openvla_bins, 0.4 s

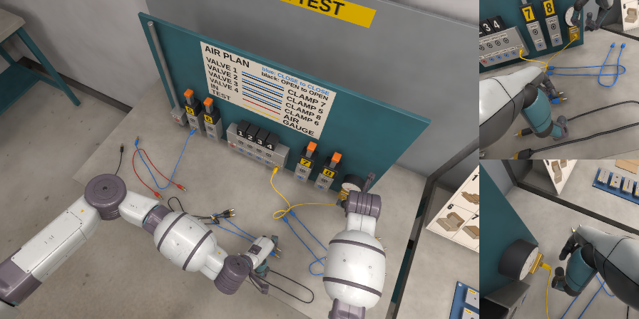R 377 177 1077, -28 -1 96, 78 58 23, 9, tips 24 37 133, 26 79 136, 9 55 93. L 111 357 1091, 33 52 79, -38 83 -40, 34, tips 23 -20 139, 23 -96 141, 9 -54 93. Base. Camera 1949, -3 -47 -88

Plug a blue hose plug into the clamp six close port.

128 128 128 128 128 128 19 128 128 128 128 128 128 128 128 128 122 137 126 128 128 128 74 128 128 128 128 128 128 128 128 128 128 128 128
